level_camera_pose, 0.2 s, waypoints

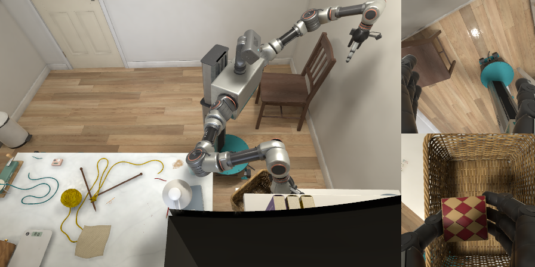R 293 934 320, 28 91 -30, -74 1 -67, 42, tips 0 -33 145, 23 27 146, 0 27 146, -23 27 146. L 827 854 1169, 0 100 0, -53 0 -85, 126, tips 0 76 145, 23 -74 147, 0 -74 147, -23 -74 147. Base. Camera 1335, -5 81 59, 100 6 0
R573734330528591470426501433042t500500500i500500500m500500500r500500500 L707714542500600500447500415126t500500500i500500500m500500500r500500500 B500500500

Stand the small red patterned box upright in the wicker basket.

R576734319526591467422500438027t500517496i500491498m500491498r500491498
